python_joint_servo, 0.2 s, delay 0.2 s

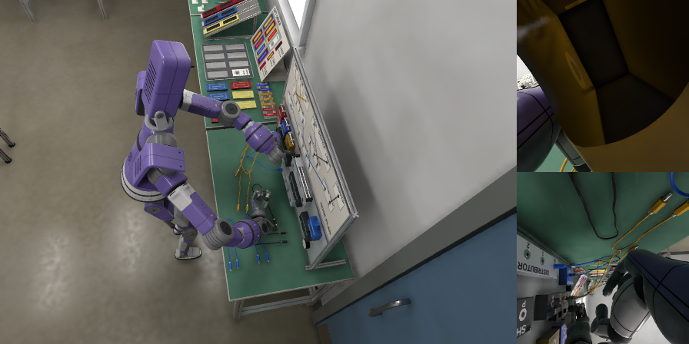R joints 70 54 -108 76 17 56 -107, 456 -150 146, 52 76 39, -32 60 -73, 6, tips 18 32 106, 18 62 107, 6 44 74, -10 41 66. L joints 84 -5 -101 43 41 -111 142, 559 106 151, 21 34 -92, 1 -94 -35, 0, tips 17 -35 106, 19 -56 108, 7 -45 63, -10 -43 56. Torso joints 524. Base. Camera 153 -886 1576, 17 50 -85, 98 -19 8
right.servo_j([1.217, 0.942, -1.877, 1.321, 0.296, 0.975, -1.871])
right.gripper.move(0.006)
right.move_thumb(0.018, 0.032, 0.106)
right.move_index(0.018, 0.062, 0.107)
right.move_middle(0.006, 0.044, 0.074)
right.move_ring(-0.010, 0.041, 0.066)
left.servo_j([1.470, -0.096, -1.760, 0.746, 0.713, -1.934, 2.486])
left.gripper.move(0.000)
left.move_thumb(0.017, -0.035, 0.106)
left.move_index(0.019, -0.056, 0.108)
left.move_middle(0.007, -0.045, 0.063)
left.move_ring(-0.010, -0.043, 0.056)
torso.move(0.524)
base.move(0.000, 0.000, 0.000)

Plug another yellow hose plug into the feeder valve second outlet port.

right.servo_j([1.216, 0.937, -1.877, 1.313, 0.297, 0.979, -1.869])
right.gripper.move(0.007)
right.move_thumb(0.017, 0.031, 0.107)
right.move_index(0.018, 0.063, 0.108)
right.move_middle(0.006, 0.044, 0.075)
left.servo_j([1.453, -0.105, -1.723, 0.712, 0.646, -1.918, 2.479])
left.move_thumb(0.021, -0.059, 0.089)
left.move_index(0.024, -0.033, 0.091)
left.move_middle(0.007, -0.045, 0.062)
left.move_ring(-0.010, -0.043, 0.055)
